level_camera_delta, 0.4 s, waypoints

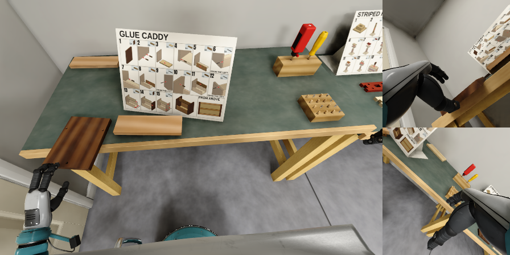R 487 388 169, 0 100 0, -9 0 100, 96, tips 15 -12 123, 21 106 124, 4 106 125. L -401 501 169, -12 41 90, 5 91 -40, 63, tips 15 -9 124, 21 -87 125, 4 -86 125. Base. Head -5 55. Camera 1342, 0 82 57, 100 0 0

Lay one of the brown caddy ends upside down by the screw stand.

R500500500 L499519501530499503496t500499500i500503500m500503500 B500500500 E500500
